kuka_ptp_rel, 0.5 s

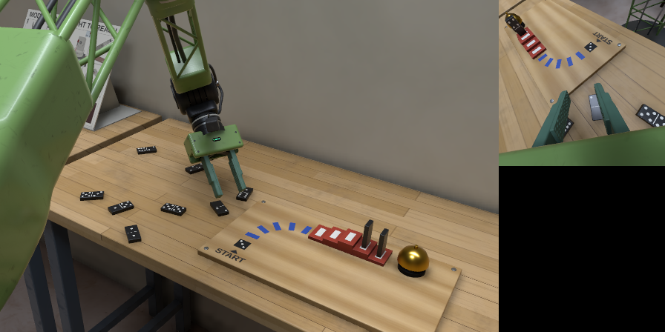R joints 4 61 83 -27 77 -20, 844 -161 48, -60 -40 -69, -54 84 -2, 42. Torso joints 687. Base. Camera -51 -256 579, 89 6 -46, 8 -100 2

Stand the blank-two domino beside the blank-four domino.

PTP_REL {A1 -0.82, A2 0.55, A3 -1.88, A4 3.33, A5 0.94, A6 0.60}
